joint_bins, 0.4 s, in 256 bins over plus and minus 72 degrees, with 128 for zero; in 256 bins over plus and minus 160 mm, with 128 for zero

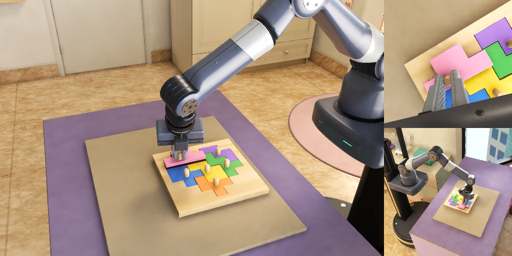R joints -5 63 56 -20 70 118, 631 -22 56, -9 -33 -94, -97 25 0, 12. Torso joints 505. Base. Camera 868 702 621, -30 -79 -54, -94 35 0

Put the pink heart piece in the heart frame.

128 130 128 128 126 129 0 128 128 128 128
